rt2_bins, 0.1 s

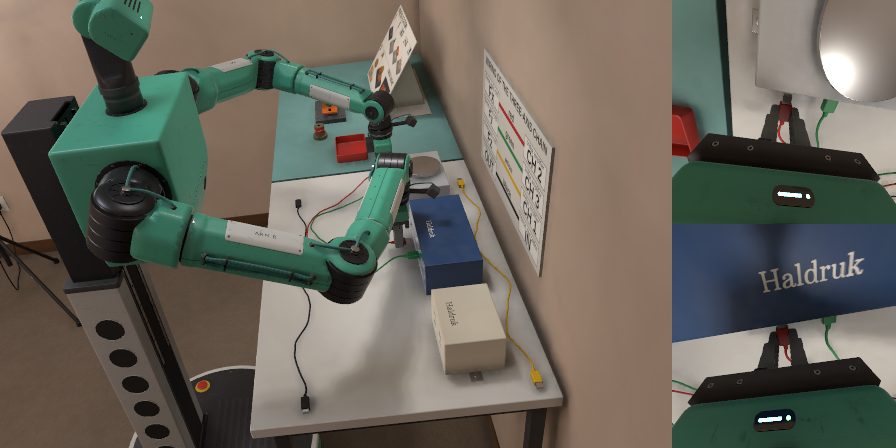R 572 94 44, 0 0 -100, 0 -100 0, 16. L 572 421 47, 1 0 -100, 0 -100 0, 16. Base. Camera 472 -1113 983, -3 81 -58, 99 -4 -12

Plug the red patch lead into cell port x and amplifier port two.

0 130 127 129 128 128 128 254 130 129 128 128 128 128 255 128 128 128
